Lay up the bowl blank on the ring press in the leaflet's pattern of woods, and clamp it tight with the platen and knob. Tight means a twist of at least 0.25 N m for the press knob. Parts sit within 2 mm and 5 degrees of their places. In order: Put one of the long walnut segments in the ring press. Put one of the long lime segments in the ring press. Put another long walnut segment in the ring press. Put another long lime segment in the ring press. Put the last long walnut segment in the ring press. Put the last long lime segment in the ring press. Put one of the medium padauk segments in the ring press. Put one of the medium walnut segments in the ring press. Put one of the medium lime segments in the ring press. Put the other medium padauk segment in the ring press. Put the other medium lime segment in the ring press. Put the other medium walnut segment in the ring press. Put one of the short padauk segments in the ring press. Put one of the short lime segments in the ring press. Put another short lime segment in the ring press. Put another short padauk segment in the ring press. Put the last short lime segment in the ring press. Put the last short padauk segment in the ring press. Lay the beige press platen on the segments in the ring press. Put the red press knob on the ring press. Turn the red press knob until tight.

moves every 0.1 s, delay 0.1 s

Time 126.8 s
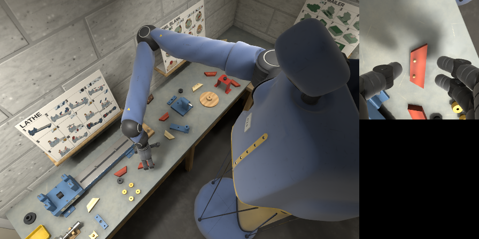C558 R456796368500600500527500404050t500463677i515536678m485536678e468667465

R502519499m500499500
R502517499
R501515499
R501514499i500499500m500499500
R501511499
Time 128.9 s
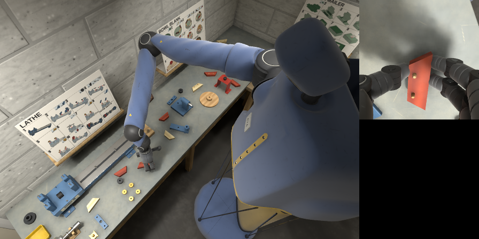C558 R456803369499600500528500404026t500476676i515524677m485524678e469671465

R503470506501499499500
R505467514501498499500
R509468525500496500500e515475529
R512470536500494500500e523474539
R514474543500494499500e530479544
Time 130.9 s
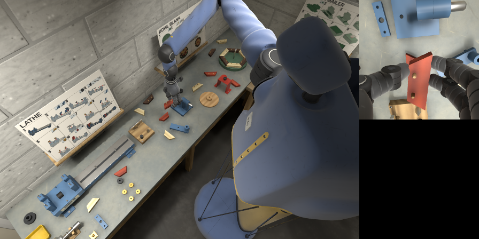C558 R493772462500600499565500424026t500476676i515524677m485524677e563649534

R534497541501494500500
R537498539501494500500
R539499537501494500500
R540499535500494499500
R541499534500494499500e568510493
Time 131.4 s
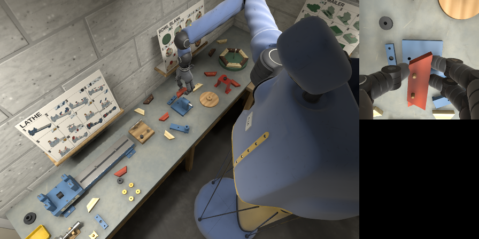C558 R511772482500600500573500431025t500476676i515524677m485524677e593652536

R542498533501493500500
R543499533501493500500
R546499533501494500500t500523491
R545499532501494500500e563508480
R543499531500494500500e557507478
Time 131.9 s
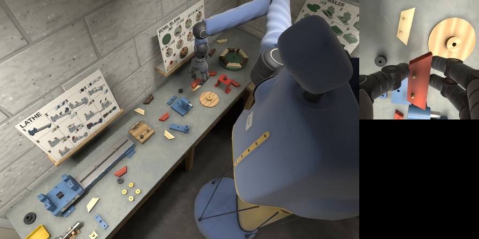C558 R536772503500600500581500442025t500476676i515524677m485524677e636658528

R543499530500494499500e553505478
R544499530501494499500e550502477
R544498530501494500500e546502475
R543497532501494500500e542499475
R543499532501494500500e537498476
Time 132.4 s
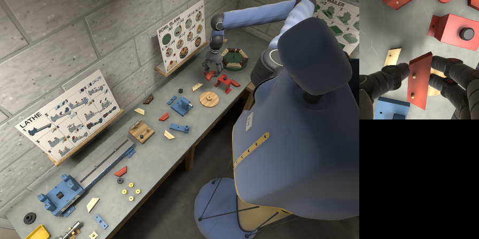C558 R560771520500600499588499452025t500476676i515524677m485524677e664659514

R542499531500494500500e533498477
R544499532500494499500e531497478
R543500531501494499500e526497480
R543501530501494500500t500522491e524498480
R544501529501494500500e521495482
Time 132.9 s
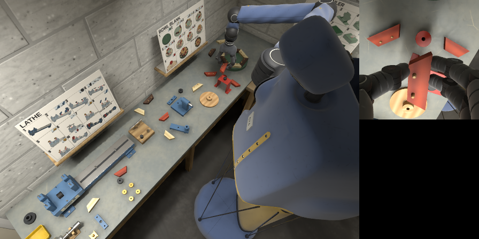C558 R584772538500600499593499463025t500476676i515524677m485524677e681657501

R544502529501494500500e518495484
R542502530501494500500e514496487
R542502532501494499500e510497490
R541503533501494499500e506497494
R540504535501494500500e503495497
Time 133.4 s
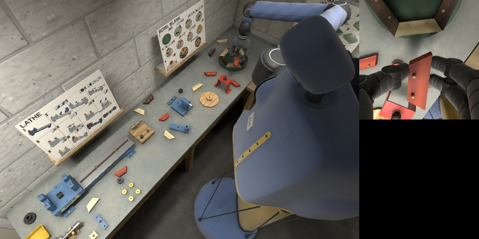C558 R606773554501600499596499473025t500476676i515524677m485524677e689655495

R537505536500494500500e499497502
R532505540501494499500e491498510
R525506542501493499500e484498516
R519506544501494499500e475484525
R514510543501495499500e470486529
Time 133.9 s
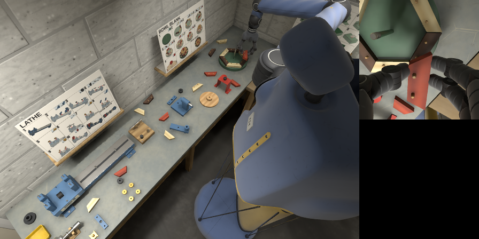C558 R626778579501600498599499486025t500476676i515524677m485524677e685649499

R509514535501495500500
R505515526501497500500
R501518513
R497519503
R496515499e491515506
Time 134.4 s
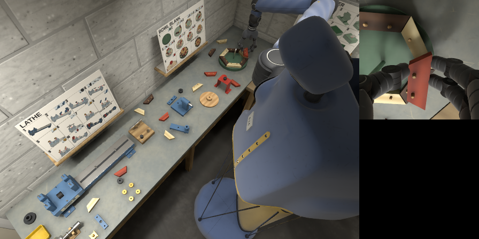C558 R629788591501600498600499490025t500476676i515524677m485524677e675651506

R497510498
R497505498
hold
hold
hold
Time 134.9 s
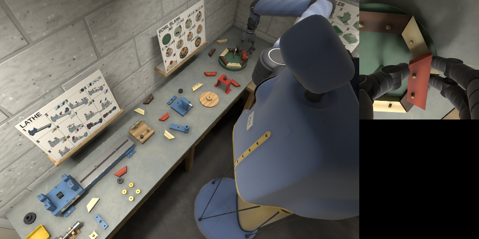C558 R628791591501600499600499490025t500476676i515524677m485524677e675653507

hold
hold
hold
R497498498
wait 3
R500501500500499500500
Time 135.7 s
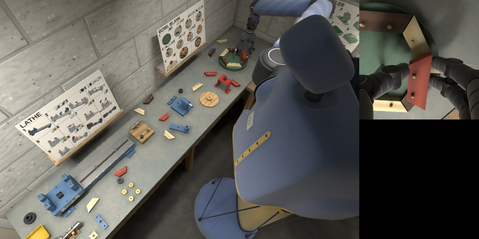C558 R627791591501600499600499490025t500476676i515524677m485524677e675653507

R500504500
R499504499
R498503499
R499503499
R499502499
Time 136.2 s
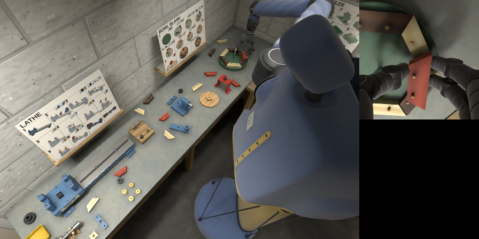C558 R628794591501600499600499491025t500476676i515524677m485524677e674654507

R499502499
R499502499
R499503498
R499503498
R499502499
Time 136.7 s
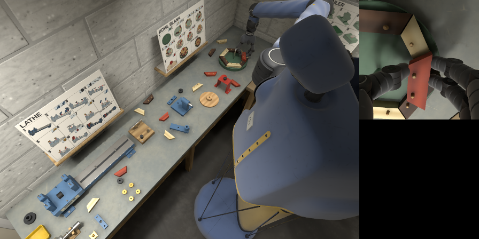C558 R628796591501600499600499491025t500476676i515524677m485523677e673655508

R499501499
R499501499
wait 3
R499500499t500517494i500485495m500485495
Rt500506499i500495499m500495499
Rt500499500i500501500m500501500
Rt500498500i500502500m500502500
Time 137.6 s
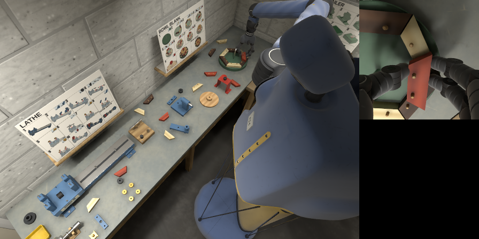C558 R628796591501600499600499491027t500475677i515525677m485524678e673655508

Rt500497500i500503500m500503500
Rt500497499i500504500m500504500
Rt500494500i500508501m500507501
Ri500509501m500508501
Ri500509501m500509501
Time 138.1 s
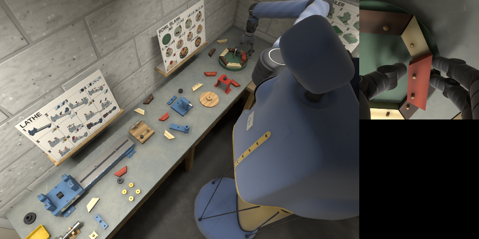C558 R627796591501600499600499491039t500468676i515531677m485528677e673655508

Ri500502501m500509502
Ri500498500
Ri500497500m500507502
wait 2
R500495498
R500489498m500505502e500501499
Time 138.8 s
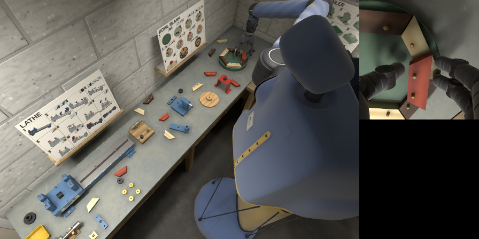C558 R627796591501600499600499491043t500467676i515532678m485533678e673655508

R500480499m500499500e502498497
R500474498m500496499
R499469498m500495499
R498466497500501500500
R496461494500504500500e505488497
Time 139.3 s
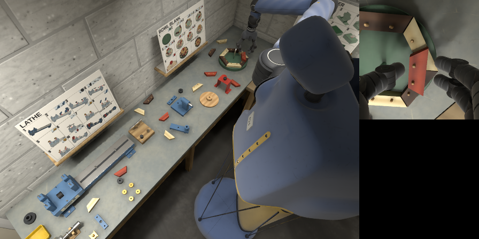C558 R628784591501600500600499491043t500467676i515532678m485533678e677648505

R493459490500507500500
R485470484500512500500e500484499
R477484478499517500500t500499500i500501500m500501500e496488503
R471494474499518500500e495495504
R468497473500518501500t500499500e493492505
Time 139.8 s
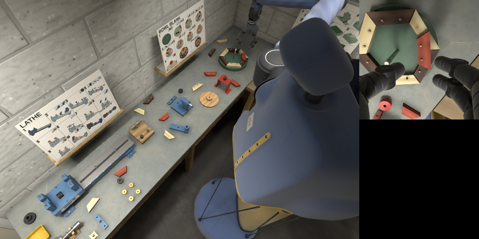C558 R621769583501600500595499470044t500466676i515532678m485533678e681640502

R467498471500519501500t500499500e495498504
R469496470499519500500t500499500i500501500m500501500e497506504
R469497469499518500500t500499500e494505506
R467498470500518501500t500499500i500501500m500501500e490494508
R468498471500518501500t500499500i500501500e488496509
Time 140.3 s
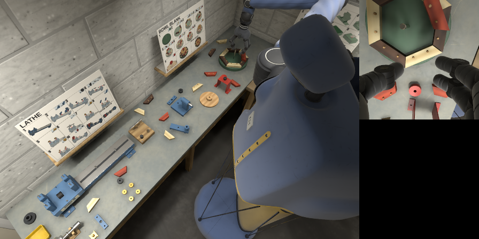C558 R605768569500600500581500441046t500465676i515533678m485534678e680639502

R468498471499518500500t500498500i500502500m500501500e490505509
R468498471499518500500e492512508
R469498473500518500500t500498500i500502500m500502500
R470498473500519500500e487504511
R471498474499519501500t500498500i500502500m500503500e482492513
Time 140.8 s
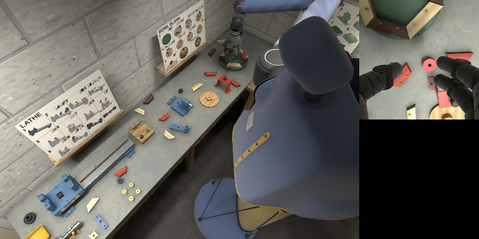C558 R587768552500600501553501415050t500463676i515536678m485535678e675640506

R471499474499518501500e482494513
R472499475499518500500t500497500i500503500m500503500e484504512
R472499476500518500500e484509512
R473499476500519500500t500497500i500503500m500503500e483510512
R473499476499518500500e482508513
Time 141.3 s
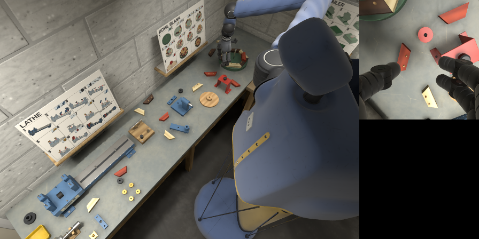C558 R573768540500600501523501403056t500460676i515538678m485538678e669640511

R473499476499518500500t500496500i500504500m500504500e479501514
R473499477500518500500e476498515
R474500477500519500500t500496500i500504500m500504500e478504513
R473500477500519500500t500497500i500503500m500503500e478507514
R475501478499518500500t500496500i500504500m500504500e478510512
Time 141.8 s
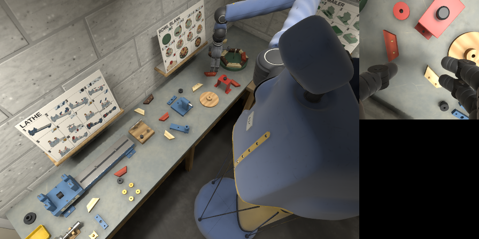C558 R557768527500600501484501401066t500455676i515543678m485543678e656643519

R473499478499518500500i500504500m500504500e474500514
R473501477500518500500t500496500i500504500m500504500e468495515
R472498477500519500500t500496500i500504500m500504500
R474500477500518500500t500496500i500504500m500504500
R474499478500518500500t500496500i500504500m500504500
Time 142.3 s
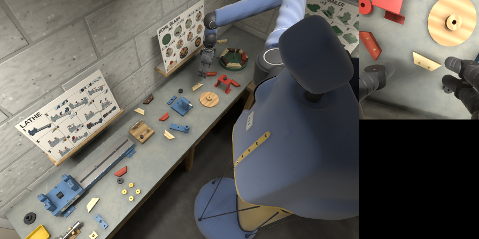C558 R542769515500600500451501413077t500450676i515549678m485549678e639642527

R474499478500518500500t500496500i500504500m500504500
R473500478500518501500t500495500i500505500m500505500
R473500478500519501500
R473500478499519500500t500495500i500505500m500505500
R473500477499518500500
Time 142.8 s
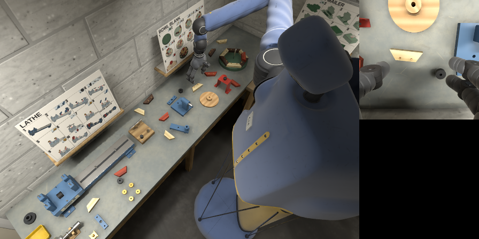C558 R527769503500600501423500436089t500443676i515555678m485555678e621646532

R473499477500518500500t500494500i500507500m500507500
R472499476500518500500t500497500i500504500m500504500
R471499476500518500500t500492500i500508500m500508500
R470499476500518500500t500497500i500503500m500503500
R470500477500518500500t500491500i500509500m500509500
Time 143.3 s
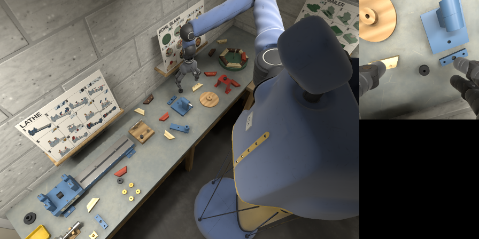C558 R513770492500600500407501463103t500437677i515562678m485562678e604649535

R471500478500518501500t500498500i500502500m500502500
R470500478500519501500t500491500i500509500m500509500
R470501478500519500500t500498500i500502500m500502500
R471502479500518500500t500490500i500510500m500509500
R471502481500518500500t500498500i500502500m500502500e465504498
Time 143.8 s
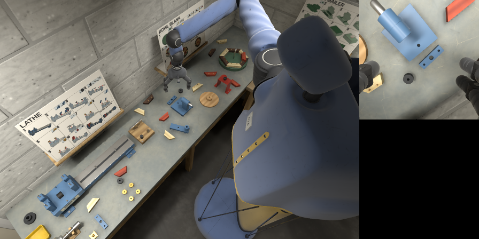C558 R494771479501600500400501501121t500428677i515571678m485571679e577654536

R471503484500518501500t500490500i500509500m500510500
R469505487500518501500t500498500i500502500m500503500
R467513492500518500500t500491500i500510500m500510500
R465522496500517500500t500498500i500503500m500502500
R467528501500515501500t500492500i500509499m500508499
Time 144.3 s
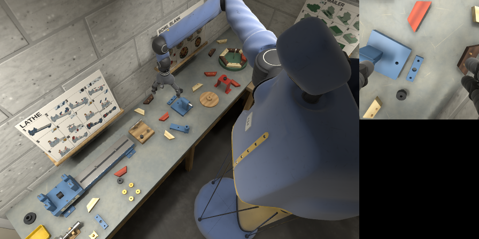C558 R478775473501600500405501532140t500418677i515580679m485581679e560657533

R471529505501513501500t500497500i500502500m500502500
R477526506501510501500t500494500i500506500m500506500
R482521505500507501500t500496500m500504500e485507495
R489514504500504501500
R493507503501502501500
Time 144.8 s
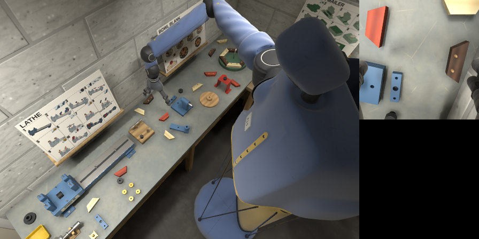C558 R462791476502600499416502554152t500409677i515590678m485590678e545663529

R498503501
R500500499500500501500
hold
R501498499
hold
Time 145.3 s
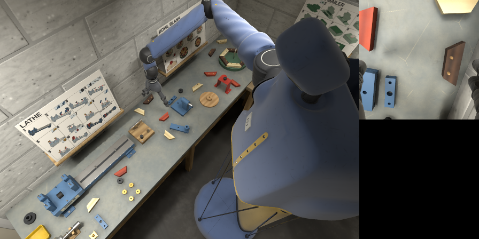C558 R461793476501600500416501554152t500408677i515590678m485591678e545664528

hold
R502498499
R503498499
hold
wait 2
R499501499502500499500
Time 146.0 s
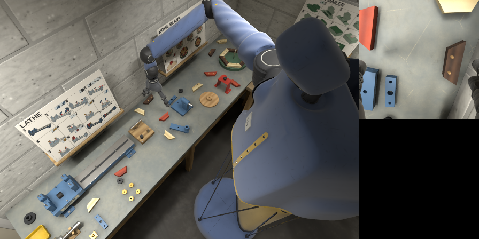C558 R461793477500600500416501554152t500408677i515590678m485591678e545664529

R497505500504500498500
R494510502505500497500
R493514503506500496500
R496516501505500497500
R499515499503500499500
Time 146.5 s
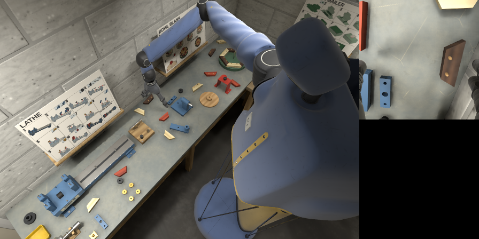C558 R459799478506600507416501554152t500408677i515590678m485591678e535667524

R501514499502500500500
R501513499502500500500
R501511499
R501509499t500504500i500496500m500496500
R505504497499500500500t500505500i500495500m500495500e501500500
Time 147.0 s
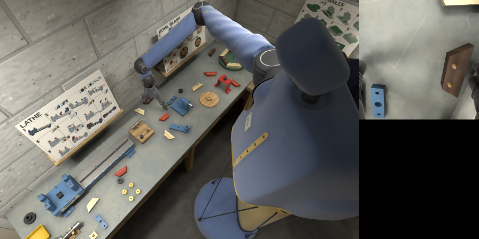C558 R458807478507599510416500555152t500408677i515590678m485590678e532671522

R508500495498500501500t500508500i500492500m500492500
R511498494497500503500t500510499i500489499m500489499
R513499494496500503500t500510499i500489499m500489499
R513498493496500503500t500508500i500489500m500489500
R512499494496500503500t500506500i500488500m500488500
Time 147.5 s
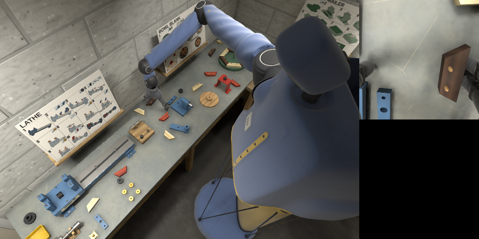C558 R463808476504600505416500555129t500423676i515574678m485575678e539670525

R509499494496500503500t500506500i500488500m500487500
R506498495497500502500t500506500i500488500m500488500
R501498495498500501500t500508500i500488500m500488500
R496498497t500508500i500488500m500488500
R493498498t500509500i500488500m500488500
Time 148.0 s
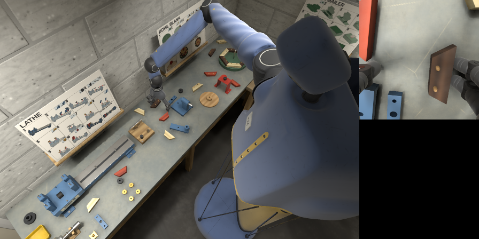C558 R466808473500600500416500555100t500433677i515556678m485556678e543669527

R492499497t500509500i500488500m500488500
R492499497t500510500i500488500m500488500
R494498497t500510500i500490500m500489500
Rt500510500i500495500m500495500
R500498499t500511500i500497500m500496500
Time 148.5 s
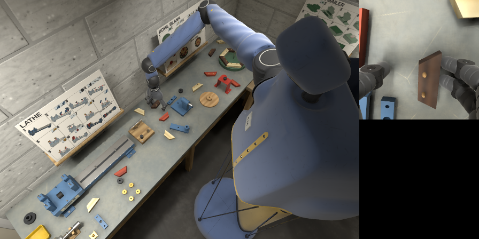C558 R462808472500600500416500555071t500447677i515540678m485540678e541670526

Rt500512500
Rt500503499i500496499m500496499
Rt500511498i500489498m500489498
Rt500504500i500497500m500497500
Rt500513498i500493499m500493499
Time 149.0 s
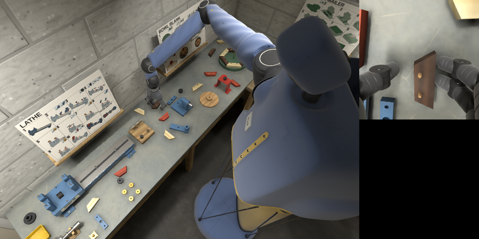C558 R461808472500600500416500555046t500462676i515531677m485531677e540670526

Rt500498501i500506501m500506501
Rt500497501i500505501m500505501
R501499499500499500500
R501499500500498500500t500499500i500501500m500501500
R500499500500497500500
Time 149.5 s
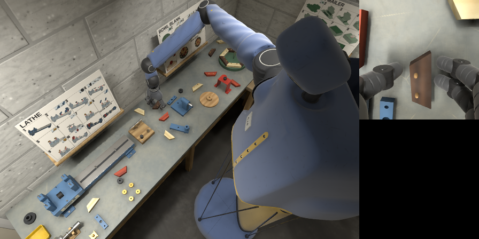C558 R461808473500600500416500554050t500463677i515535678m485535678e540670526

R500499499500496500500t500501500i500499500m500499500
R500499499500496500500t500503500i500498500m500498500
R500499500500497500500t500506499i500496499m500496499
R500499500500497500500t500510498i500492499m500493499
R500499499500497500500t500499500i500500501m500500501
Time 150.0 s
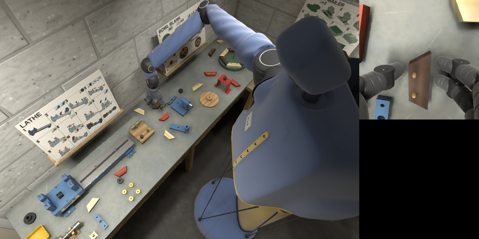C558 R461808473500600500412501548042t500468676i515532677m485532677e540670526

R500498499i500503501m500502501
Rm500504501
Rt500501500i500498500m500498500
Rt500511500i500489500m500490500
Rt500505499i500496499m500496499
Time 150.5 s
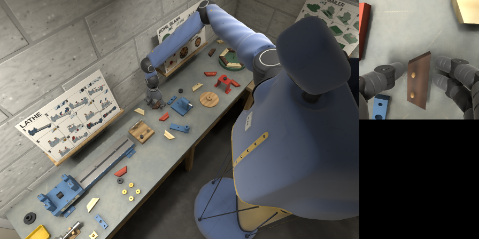C558 R461808473500600500411500546041t500467676i515531678m485531678e540670526

Rt500515496i500488497m500488497
Rt500525490i500480493m500480493
Rt500528488i500477492m500477492
hold
Ri500478492
Rm500478492
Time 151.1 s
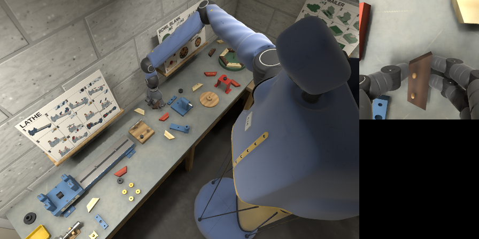C558 R461808473501600500411501546025t500476675i515524677m485524677e540670526

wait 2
R501493499
R501487499
R501480498e503491503
R502474498e504488503
R505468496
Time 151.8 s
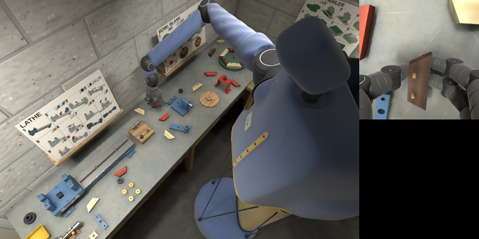C558 R461802473500600500411500546025t500476675i515524677m485524677e542667527

R511465493500501500500
R520463490500503500500
R528460489500505499500
R536463493500506499500
R540468500500506499500
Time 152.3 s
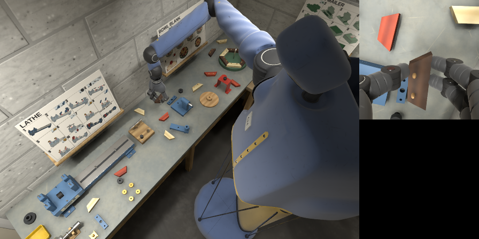C558 R471783469500600500414500551025t500476675i515524677m485524677e554660531

R544476511500506499500
R546483521500505499500
R546487528500505499500
R544491530500505499500
R542494532500504499500
